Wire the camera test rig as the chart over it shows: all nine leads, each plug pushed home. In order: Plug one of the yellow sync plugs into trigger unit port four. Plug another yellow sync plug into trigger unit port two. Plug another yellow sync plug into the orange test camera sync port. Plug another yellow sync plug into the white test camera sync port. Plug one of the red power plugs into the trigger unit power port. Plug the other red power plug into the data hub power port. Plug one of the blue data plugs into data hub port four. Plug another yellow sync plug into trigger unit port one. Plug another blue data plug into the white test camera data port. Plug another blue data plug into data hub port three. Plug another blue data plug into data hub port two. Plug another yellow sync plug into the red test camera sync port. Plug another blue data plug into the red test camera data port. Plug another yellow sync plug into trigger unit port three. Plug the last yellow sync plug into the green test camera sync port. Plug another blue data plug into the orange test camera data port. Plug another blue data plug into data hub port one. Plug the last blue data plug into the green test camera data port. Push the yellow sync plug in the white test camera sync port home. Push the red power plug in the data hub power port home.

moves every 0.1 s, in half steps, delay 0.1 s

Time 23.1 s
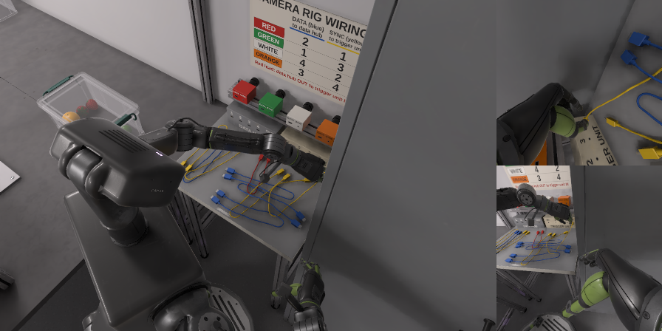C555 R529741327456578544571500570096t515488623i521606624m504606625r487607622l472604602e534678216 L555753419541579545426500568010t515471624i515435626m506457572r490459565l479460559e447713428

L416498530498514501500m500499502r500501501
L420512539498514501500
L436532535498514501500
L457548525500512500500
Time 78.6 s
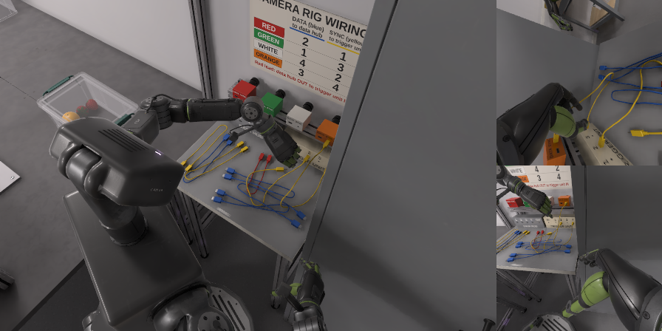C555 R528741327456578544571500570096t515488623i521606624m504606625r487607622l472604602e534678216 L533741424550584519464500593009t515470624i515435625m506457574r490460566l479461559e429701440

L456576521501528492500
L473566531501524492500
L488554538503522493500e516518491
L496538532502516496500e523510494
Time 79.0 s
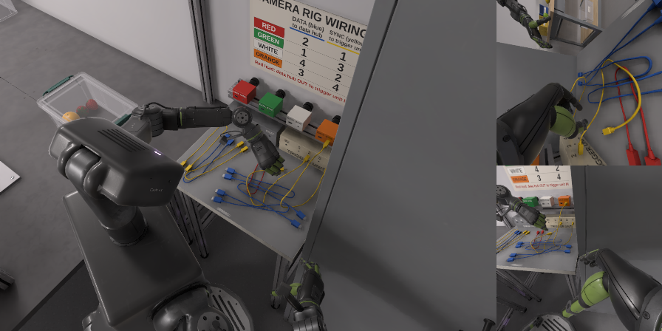C555 R528741327456578544571500570096t515488623i521606624m504606625r487607622l472604602e534678216 L525757428559581509483501599009t515470624i515435625m506457574r490460566l479461559e423707437

L499524523500510497500
L500510510
L500502503502502499500
hold
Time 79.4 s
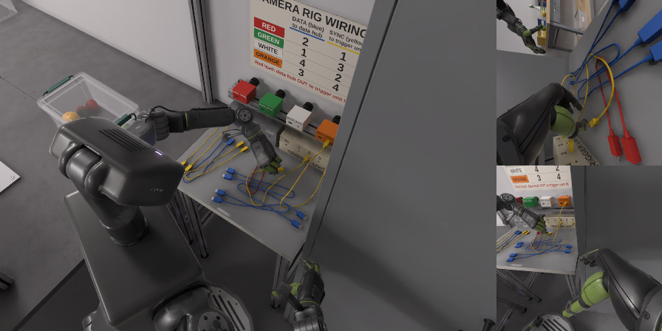C555 R529741327456578544571500570096t515488623i521606624m504606625r487607622l472604602e534678216 L524764434561579504492501600009t515470624i515435625m506457574r490460566l479461559e427709436

hold
L501502504500502497500
L504508509501506492500
L506516515501508487500
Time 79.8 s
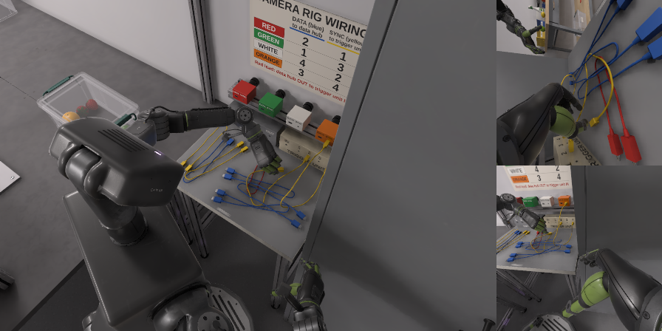C555 R528741327456578544571500570096t515488623i521606624m504606625r487607622l472604602e534678216 L525764434562578504493500600009t515470624i515435625m506457574r490460566l479461559e427709435

L507522520501510484500
L505524514501508487500
L500526507
L498520501
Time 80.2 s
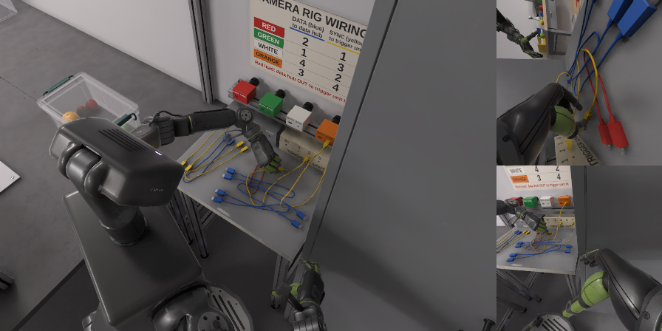C555 R529741327456578544571500570096t515488623i521606624m504606625r487607622l472604602e534678216 L527768437570572500500500600009t515470624i515435625m506457574r490460566l479461559e431713433

L497512500500500500500
hold
hold
L498502501t501496499i501505499m500500499r500500499
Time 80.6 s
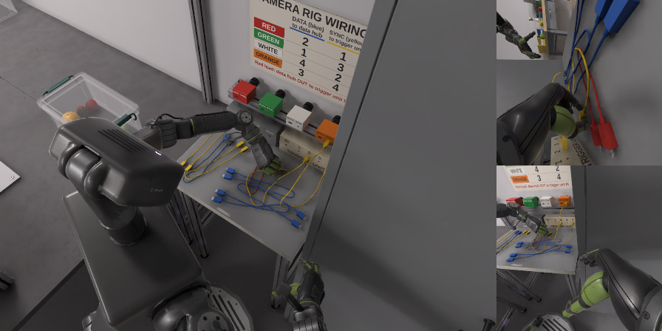C555 R528741327456578544571500570096t515488623i521606624m504606625r487607622l472604602e534678216 L527771438570571500500500600009t514470624i515435625m506457574r490460566l479461559e432714432

Lt502489497i502512497m500500497r500500497l500499498
Lt502480494i503520493l501500497
Lt503479492i504522491m500500497r500500497l501499497
Lt502482493m500500497r500500497l501499498
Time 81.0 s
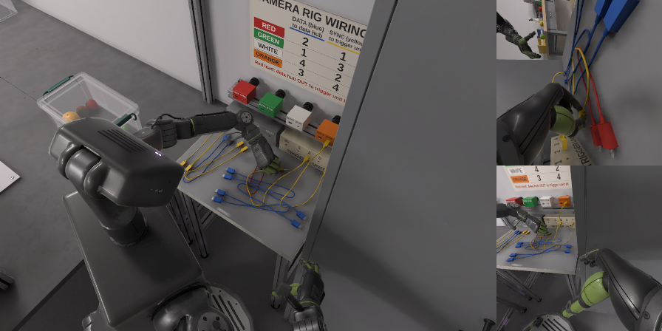C555 R528741327456578544571500570096t515488623i521606624m504606625r487607622l472604602e534678216 L527771438570571499500501600000t515463622i516441624m506457571r490460563l479461557e432714432

L497496500m500500497r500500497l501499498
L497486500t502482493i504520492m500500497r500500497l500500498
L498470501500494500500t502485495i503517494m500500497r500500497l500500498
L500458500502486499500t501492498i499510497m500500497l500500498
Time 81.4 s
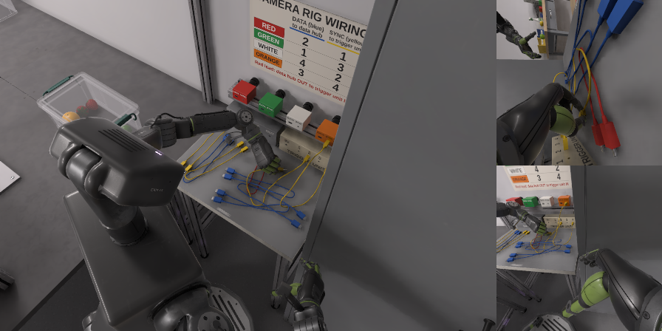C555 R529741327456578544571500570096t515488623i521606624m504606625r487607622l472604602e534678216 L527771438570571500500500600000t515463622i518442624m507457568r490460560l479460555e432714432

L500452497502478499500t502495499i496506498m500500497r500499497l500499498
L505448497500470500500t504494498m500500497l500499498e458478517
L508446497500464500500i501506498m500499498e461472518
L510440498499462498500t502491498i501508498r499499499l500499499e467472516
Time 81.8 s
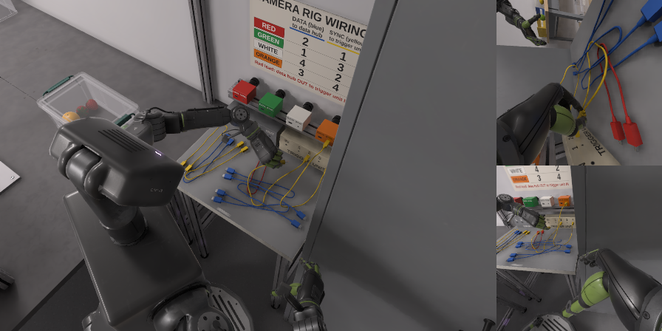C555 R528741327456578544571500570096t515488623i521606624m504606625r487607622l472604602e534678216 L528760438568572514480499598000t516464623i516442624m507457564r490459557l478459552e424710435

L512436499499462498500e475468517
L512436499500462500500
L510434500500462500500t500491497i501510497m500499499r500498499
L509432499499464498500
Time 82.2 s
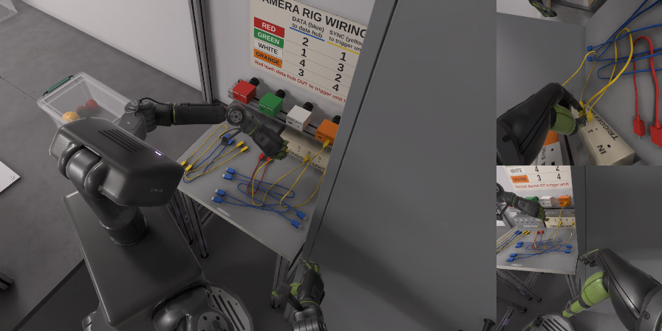C555 R528741327456578544571500570096t515488623i521606624m504606625r487607622l472604602e534678216 L530746439562571533453499588000t516464624i516441625m507456563r490459556l478458551e418703439

L512434499499464498500
L513438501500462500500
L516448506500462500500
L519466516499466498500
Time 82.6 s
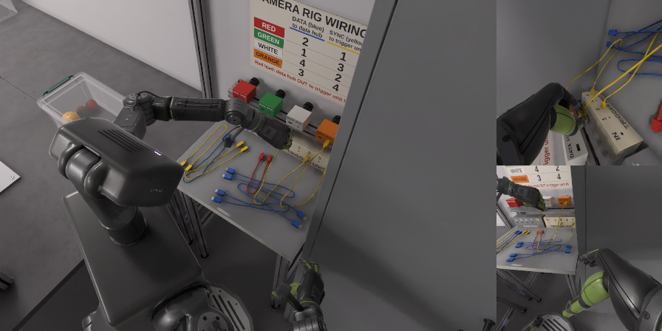C555 R528741327456578544571500570096t515488623i521606624m504606625r487607622l472604602e534678216 L533733440551571549431499572001t516464623i516441625m507455562r490457556l478458551e418698441

L518484522499472498500
L517494520500480500500
L509498513500488500500
hold
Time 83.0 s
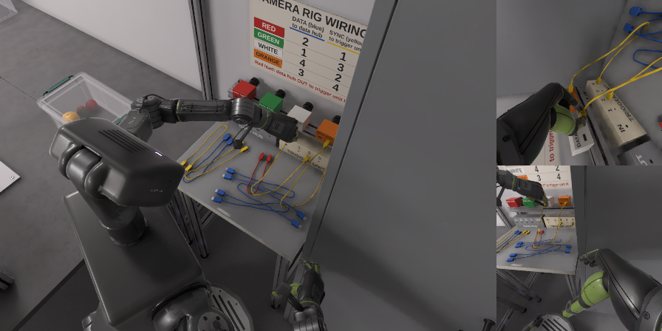C555 R529741327456578544571500570096t515488623i521606624m504606625r487607622l472604602e534678216 L537730444541571557419500558001t516464623i516441625m507455562r490457556l478458551e424700440

hold
hold
hold
L501500502
L505502504
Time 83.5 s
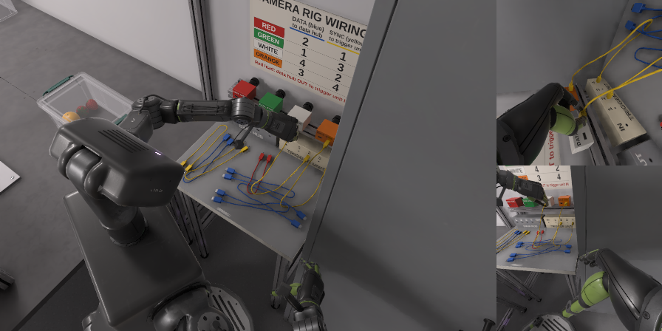C555 R528741327456578544571500570096t515488623i521606624m504606625r487607622l472604602e534678216 L537730445540571557418500557001t516464623i516441625m507455562r490457556l478458551e424701440

L506500505500502500500
L505498504
L503498505
L502498506
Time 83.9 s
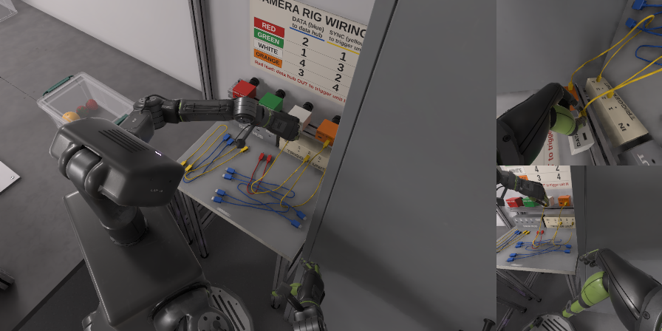C555 R529741327456578544571500570096t515488623i521606624m504606625r487607622l472604602e534678216 L538730446541571557418500558001t516464623i516441625m507455562r490457556l478458551e425701440

L503498508
L503500508
L502500506
Lt500488496i502513495
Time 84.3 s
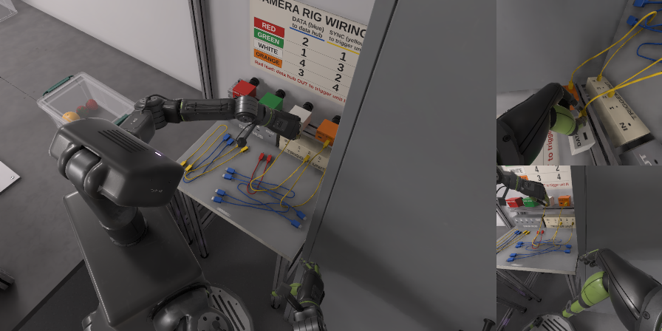C555 R528741327456578544571500570096t515488623i521606624m504606625r487607622l472604602e534678216 L539731447541571557419500558000t516463623i516441625m507455562r490457556l478458551e426701440

Lt500486495i503515494
Lt500483494i503517493
Lt501480492i504520491
L501498509t501477491i504523490
